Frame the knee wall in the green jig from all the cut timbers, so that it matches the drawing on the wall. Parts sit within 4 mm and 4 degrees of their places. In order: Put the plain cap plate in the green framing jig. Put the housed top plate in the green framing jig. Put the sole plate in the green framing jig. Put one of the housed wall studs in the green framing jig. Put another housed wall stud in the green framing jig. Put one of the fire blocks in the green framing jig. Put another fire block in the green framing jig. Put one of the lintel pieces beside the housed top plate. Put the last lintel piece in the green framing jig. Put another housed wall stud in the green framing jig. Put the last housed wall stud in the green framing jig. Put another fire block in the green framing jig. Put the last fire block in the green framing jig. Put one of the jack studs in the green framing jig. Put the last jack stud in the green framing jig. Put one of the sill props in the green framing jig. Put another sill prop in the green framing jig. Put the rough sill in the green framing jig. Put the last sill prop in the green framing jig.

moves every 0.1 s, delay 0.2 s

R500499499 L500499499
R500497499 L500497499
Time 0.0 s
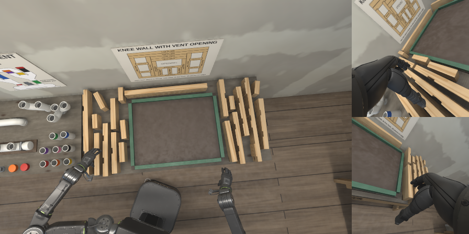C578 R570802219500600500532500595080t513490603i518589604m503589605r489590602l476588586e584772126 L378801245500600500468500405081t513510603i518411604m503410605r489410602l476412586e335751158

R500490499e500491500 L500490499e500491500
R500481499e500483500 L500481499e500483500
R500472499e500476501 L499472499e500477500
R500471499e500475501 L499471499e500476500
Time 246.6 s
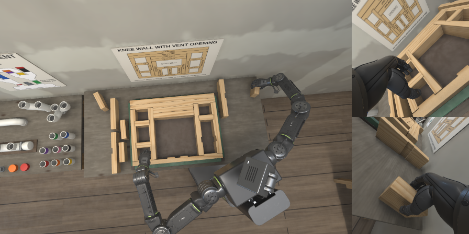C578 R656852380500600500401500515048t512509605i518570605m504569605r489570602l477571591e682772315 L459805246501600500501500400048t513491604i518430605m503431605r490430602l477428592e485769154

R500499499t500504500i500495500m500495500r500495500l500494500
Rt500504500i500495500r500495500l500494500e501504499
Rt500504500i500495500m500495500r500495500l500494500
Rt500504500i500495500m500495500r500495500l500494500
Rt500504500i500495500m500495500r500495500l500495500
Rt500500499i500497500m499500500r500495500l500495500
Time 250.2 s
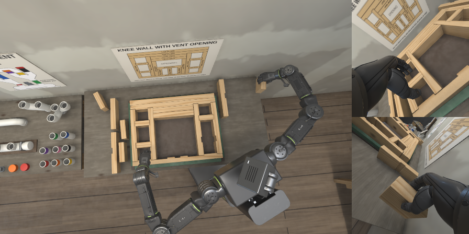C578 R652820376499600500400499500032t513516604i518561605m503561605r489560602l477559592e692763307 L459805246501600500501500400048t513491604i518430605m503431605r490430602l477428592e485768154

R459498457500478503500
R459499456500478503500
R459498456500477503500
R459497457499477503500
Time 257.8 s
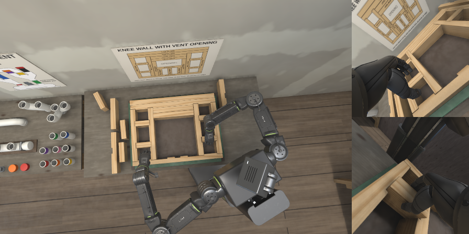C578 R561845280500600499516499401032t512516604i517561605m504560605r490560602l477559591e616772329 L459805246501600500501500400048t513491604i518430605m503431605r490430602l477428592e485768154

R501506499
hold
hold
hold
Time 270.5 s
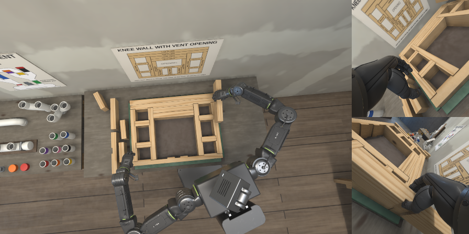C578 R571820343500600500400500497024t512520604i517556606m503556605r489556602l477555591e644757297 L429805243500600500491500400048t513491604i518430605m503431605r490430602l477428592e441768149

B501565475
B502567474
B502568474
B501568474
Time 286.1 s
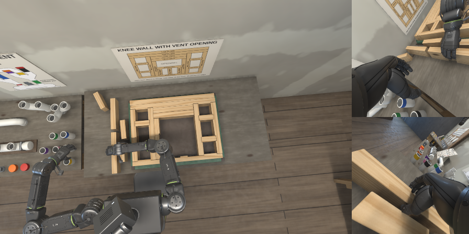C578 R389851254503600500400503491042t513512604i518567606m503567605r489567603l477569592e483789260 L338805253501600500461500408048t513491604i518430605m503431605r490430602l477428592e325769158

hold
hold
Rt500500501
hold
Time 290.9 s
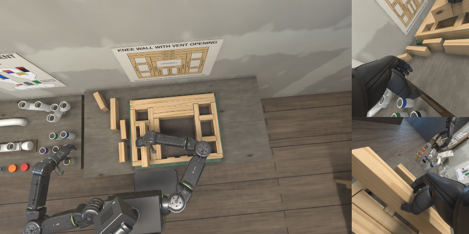C578 R450819268508600500402508484028t512515604i516559605m505551606r489550602l477555591e538778257 L338805253501600500461500408048t513491604i518430605m503431605r490430602l477428592e325769158

R567500514500499494500e537489472
R567499514500499493500e532490473
R567498514499499493500e528489474
R566498514499499493500e525483476
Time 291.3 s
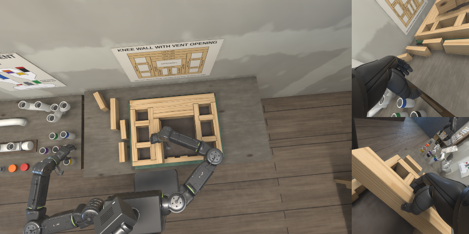C578 R476820274516599499403515483028t512515604i516559605m505551606r489550602l477555591e556773245 L338805253501600500461500408048t513491604i518430605m503431605r490430602l477428592e325769158

R565499514499499492500t502539485m499486493l498499501e521479479
R566499514499499492500e518478480
R567499514499499492500e516479481
R567498513499499493500l500497500e514480482
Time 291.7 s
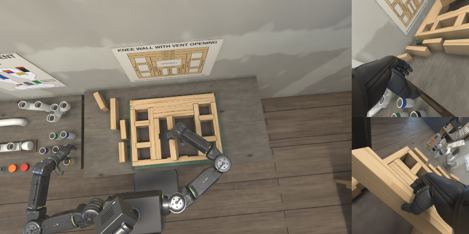C578 R496820279523597499404522482028t512515604i516559605m504551606r489550602l476555592e563769239 L338805253501600500461500408048t513491604i518430605m503431605r490430602l477428592e325769158

R563498513500499493500e510481486 Le499500501
R550497511500500494500e506484491
R535498507l498498500e503488494
R520498504500500497500e501492498
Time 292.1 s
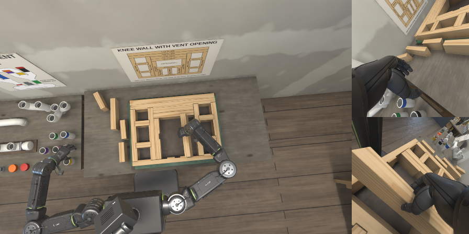C578 R519820284530595498406529481028t512515604i516559605m503551606r489550602l477552592e568762232 L338805253501600500461500408048t513491604i518430605m503431605r490430602l477428592e325768158

hold
hold
hold
hold
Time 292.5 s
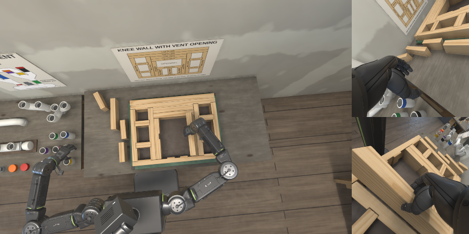C578 R526820285533594498407532481028t512515604i516559605m503551606r489550602l476551592e569759231 L338805253501600500461500408048t513491604i518430605m503431605r490430602l477428592e325768158

hold
hold
R499498498
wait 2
R499498499
hold
Rt503539484i502477492r500496499l497500500
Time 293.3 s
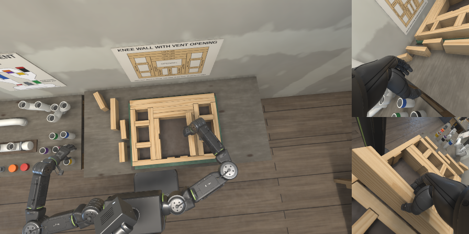C578 R526820285533594498407532481028t512515604i516559605m503551606r489550602l476551592e569759231 L338805253501600500461500408048t513491604i518430605m503431605r490430602l477428592e325768158

hold
R500500499i501478493
R500504498501500500500i498480494r501494498
R500507498502499500500
R499509498503499500500
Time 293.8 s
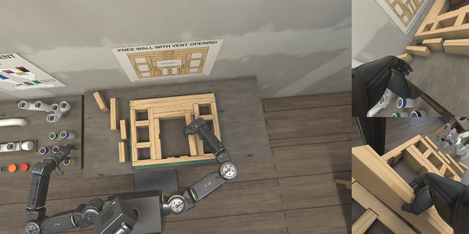C578 R526821285533594498407532481028t511514604i521559605m503551606r489551603l477552592e569759231 L338805253501600500461500408048t513491604i518430605m503431605r490430602l477428592e325768158

R499509498
R498509498503500500500t505539484m501486492l496500500
R498507499
R498504501
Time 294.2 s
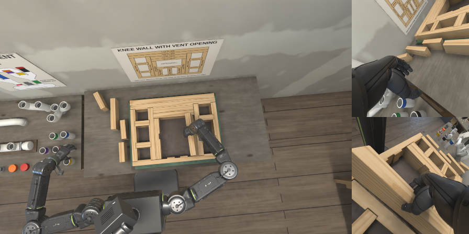C578 R525824285533594500407532481028t511515604i520559606m503551606r489551603l477551592e569760230 L338805253501600500461500408048t513491604i518430605m503431605r490430602l477428592e325768158

R499501503
R499499504t505539485i498478493l497501500
R500500503501500500500
R500502500502500500500
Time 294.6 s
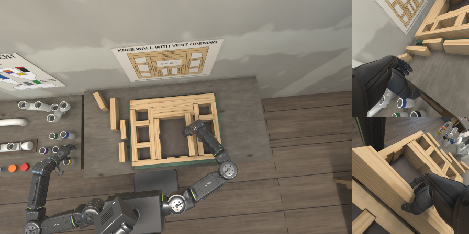C578 R525826286533594502407532481028t511515604i520560606m501551605r489551603l476551592e569761231 L338805253501600500461500408048t513491604i518430605m503431605r490430602l477428592e325768158

R501504498503500500500
R501506496504500501500
R501506496504500501500
R501507496504500500500
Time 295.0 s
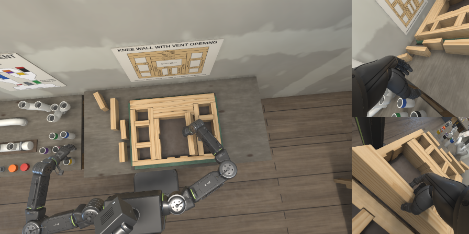C578 R525828287533594503407533482028t512515604i521559606m501551605r489550603l477551592e569761231 L338805253501600500461500408048t513491604i518430605m503431605r490430602l477428592e325768158

R501505496503500500500
hold
hold
hold
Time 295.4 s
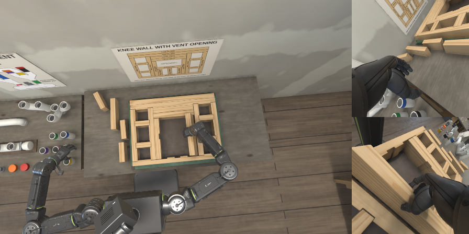C578 R525830286532594507407533483028t512515604i521559606m501551605r489550603l477551592e570762229 L338805253501600500461500408048t513491604i518430605m503431605r490430602l477428592e325768158

R500503497502500500500
R500509496503500500500t505539484i496478492m503485492r500495498l496500500
R500515496
R500518496
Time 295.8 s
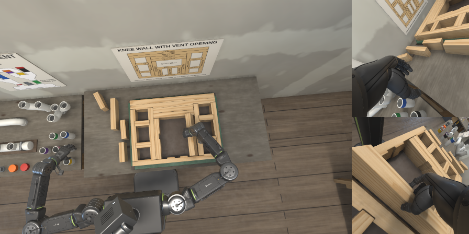C578 R525832285532594509407533484028t512515604i521559606m501550605r489550603l477551592e571763228 L338805253501600500461500408048t513491604i518430605m503431605r490430602l477428592e325768158

R500520497i500476491r501497499l498501501
R500522498
R500522499
R501520498
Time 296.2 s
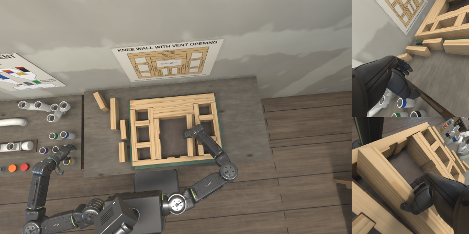C578 R525839285532594510407533484027t514515604i519560606m500549605r489549602l475551592e570765228 L338805253501600500461500408048t513491604i518430605m503431605r490430602l477428592e325768158

R503513498t502540484i497478492l499500500
R505507498
R506502499
R506501499
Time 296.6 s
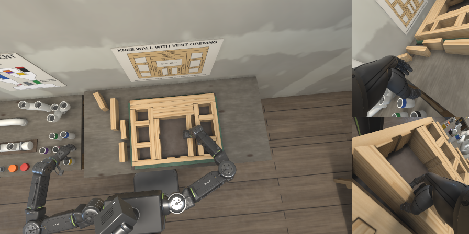C578 R526846285532594510407533484027t514514604i519559606m500549605r489549602l475552593e569767229 L338805253501600500461500408048t513491604i518430605m503431605r490430602l477428592e325768158

R504501499
R502501499m505485492l500499499e499498502
R500501499e499497503 Le500502502
R500501499t502539484m502486493l499498499
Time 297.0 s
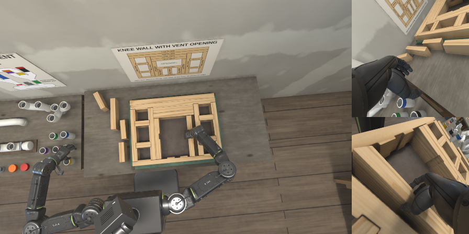C578 R527847285531594510407533484027t513514604i519559606m500550605r489549602l475552593e570767229 L338805253501600500461500408048t513491604i518430605m503431605r490430602l477428592e325768158

Rm497490496
hold
Rt503539484i498477492m498488494
hold
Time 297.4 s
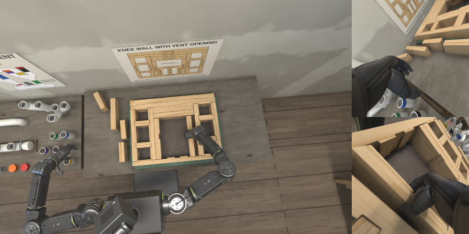C578 R527848285531594510407533484028t512514604i519559606m506551605r489550603l476551592e569766230 L338805253501600500461500408048t513491604i518430605m503431605r490430602l477428592e325768158

hold
R501499499t501521495i499488497m501493497r500498499l500500501
Rt501500500i500499500m501500500r500499500l501500500
R502498499t500499500i500501500m501501500r500501500l500501500
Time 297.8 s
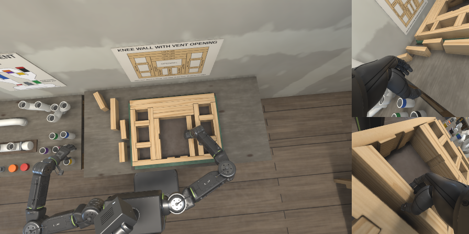C578 R527848285531594510407533484028t512514604i519560606m504551605r489550603l476550592e569766230 L338805253501600500461500408048t513491604i518430605m503431605r490430602l477428592e325768158

R503497499t500499500i500501500m500501500r500502500l499502499
R501495499500500499500t500499500i500502500m500502500r500503500l499503500
R499493499501500498500t500498500i500502500m500503500r500503500l500504500
R496491498501500496500t500496499i500508499m500512499r501508499l499512500
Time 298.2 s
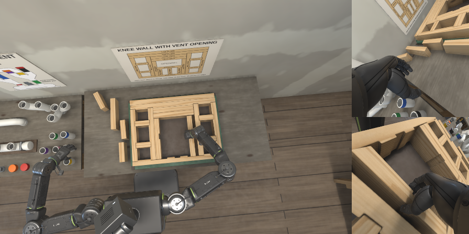C578 R528847285532594510407533484033t512511605i519562606m505553606r489552603l476552591e569766229 L338805253501600500461500408048t513491604i518430605m503431605r490430602l477428592e325768158

R495489498501500494500t500495500i499510500m499516500r501513500l500516500
R499491499t500498500i499507500
R506494500500500497500i499501500m499506500r500510500l502506500
R512497500t500502500l501503500
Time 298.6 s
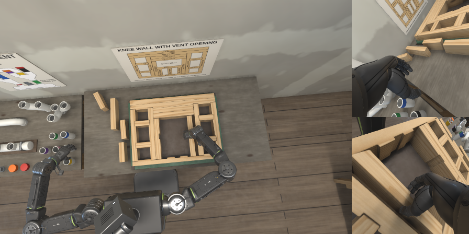C578 R527844284536592511409538485048t512507604i518571606m504566606r490563603l476566592e570765229 L338805253501600500461500408048t513491604i518430605m503431605r490430602l477428592e325768158

R515497500l501503500
R512492500l500502500
R506485500499500502500
R503480500497500508500
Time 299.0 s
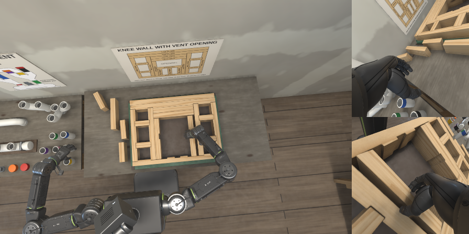C578 R531842285538592511409539485048t512509604i518570606m503570605r490570603l477572592e570765228 L338805253501600500461500408048t513491604i518430605m503431605r490430602l477428592e325768158

R502478500496500514500
R502478500495500519500
R501478500494499521500
R496480500494500520500
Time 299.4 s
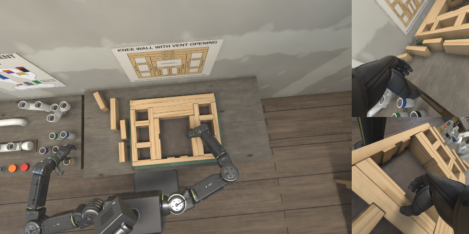C578 R531835285525597507405526483048t512509604i518570606m503570605r490570603l477572592e572764225 L338805253501600500461500408048t513491604i518430605m503431605r490430602l477428592e325768158

R487483501495500517500
R472487503496500512500
R457491505497500508500e491497518
R445496506
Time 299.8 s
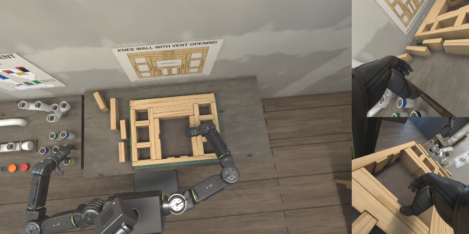C578 R527829285504600501402504482048t512509604i518570606m503570605r490570603l477572592e572764226 L338805253501600500461500408048t513491604i518430605m503431605r490430602l477428592e325768158

R438499505
R435500505500501501500
R433500505
R432499505e471500536
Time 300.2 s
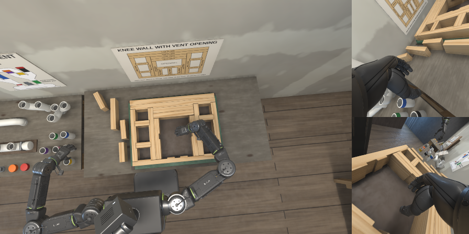C578 R506828288501600499402501482048t512509604i518570606m503570605r490570603l477572592e566764235 L338805253501600500461500408048t513491604i518430605m503431605r490430602l477428592e325768158

R431499505e467500536
R430498505e464498536 Le500501500
R429498505e459497536
R430498505
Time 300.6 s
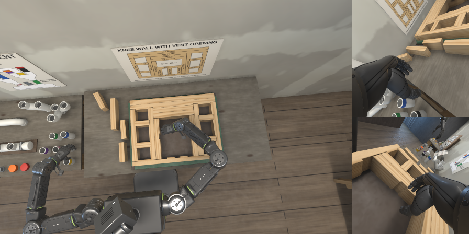C578 R482828290501600499402500482048t512509604i518570606m503570605r490570603l477572592e555764247 L338805253501600500461500408048t513491604i518430605m503431605r490430602l477428592e325768158

R431497504501501501500
R431498504
R430499504e447500526
R430499505e442501524
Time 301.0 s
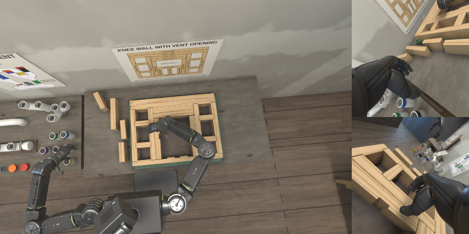C578 R458828292501600499401500483048t512509604i518570606m503570605r490570603l477572592e539764259 L338805253501600500461500408048t513491604i518430605m503431605r490430602l477428592e325769158

R431499505501501500500e439500520
R432499504e439503515
R433498504e439504510
R434499505e436508506
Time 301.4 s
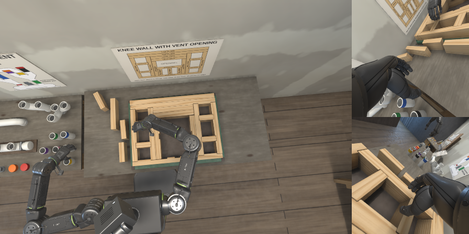C578 R437828294501600499401501483048t512509604i518570606m503570605r490570603l477572592e524764265 L338805253501600500461500408048t513491604i518430605m503431605r490430602l477428592e325769158

R435501505501501501500e435509501
R443507504
R455515503
R472524501
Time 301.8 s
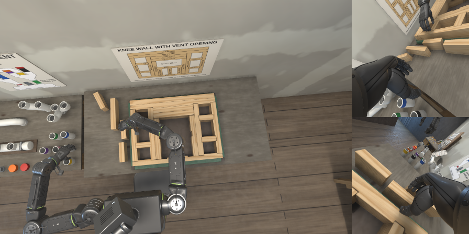C578 R414828295501600498401501484048t512509604i518570606m503570605r490570603l477572592e502766268 L338805253501600500461500408048t513491604i518430605m503431605r490430602l477428592e325769158

R486531500
R496529500
R500522499
R501512499
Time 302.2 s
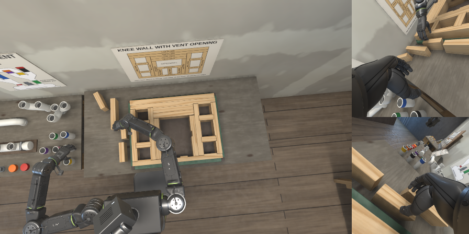C578 R403838296500600499401500484048t512509604i518570606m503570605r490570603l477572592e487774265 L338805253501600500461500408048t513491604i518430605m503431605r490430602l477428592e325769158

hold
hold
hold
hold
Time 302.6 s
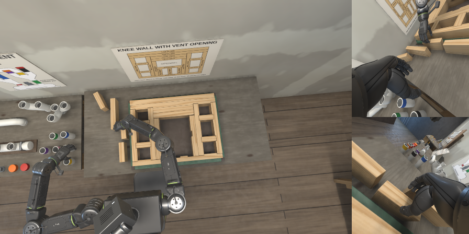C578 R403841296500600500401500485048t512509604i518570606m503570605r490570603l477572592e486776264 L338805253501600500461500408048t513491604i518430605m503431605r490430602l477428592e325769158

hold
hold
R502499499
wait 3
R502501500
R502505500
R502510500e496514496
R502515501e495521493
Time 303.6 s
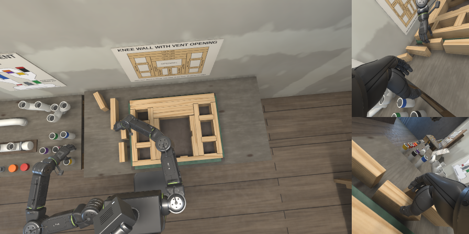C578 R404841296500600500401500485048t512509604i518570606m503570605r490570603l477572592e486776265 L338805253501600500461500408048t513491604i518430605m503431605r490430602l477428592e325769158

R502519501e493523492
R501521500
R501518499
R501513499
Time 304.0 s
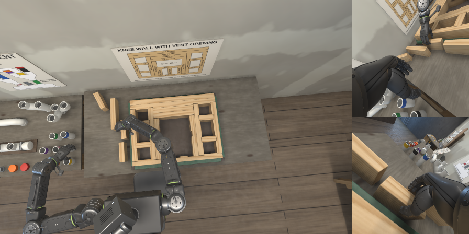C578 R404847297500600499401500484048t512509604i518570606m503570605r490570603l477572592e485782263 L338805253501600500461500408048t513491604i518430605m503431605r490430602l477428592e325769158

R501507498
hold
hold
R501499499
